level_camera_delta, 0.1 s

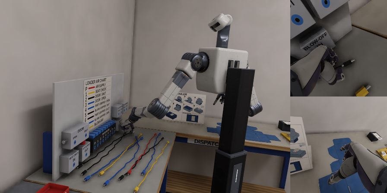R 673 345 2009, -23 93 28, 78 0 63, 72, tips 15 -12 123, 15 105 124, 6 43 74, -10 40 66, -22 39 60. L -87 560 1685, 14 96 24, 87 0 -50, 11, tips 17 -28 106, 18 -65 108, 6 -43 75, -10 -40 66, -21 -39 60. Base. Camera 574, 1 16 99, 100 -7 0

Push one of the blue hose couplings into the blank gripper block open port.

R500500500500500500499t500500500i500500501m500500500r500500500l500500500 L500512503500500500501t500500500i500500500m500499500r500501500l500500500 B500500500
